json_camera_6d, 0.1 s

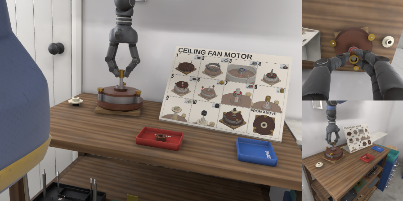R -114 -113 1130, -6 96 26, -97 -12 22, 12, tips 0 -18 176, 15 15 177, -15 17 178. Base. Camera 350, 7 -96 -26
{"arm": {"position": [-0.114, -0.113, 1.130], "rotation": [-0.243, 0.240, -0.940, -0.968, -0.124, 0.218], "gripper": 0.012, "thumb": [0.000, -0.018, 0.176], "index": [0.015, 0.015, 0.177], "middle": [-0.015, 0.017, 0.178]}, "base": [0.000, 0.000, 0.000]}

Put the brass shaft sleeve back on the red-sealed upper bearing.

{"arm": {"position": [-0.113, -0.108, 1.131], "rotation": [-0.243, 0.239, -0.940, -0.968, -0.124, 0.218], "gripper": 0.001, "thumb": [0.000, -0.006, 0.171], "index": [0.015, 0.006, 0.174], "middle": [-0.015, 0.005, 0.174]}, "base": [0.000, 0.000, 0.000]}
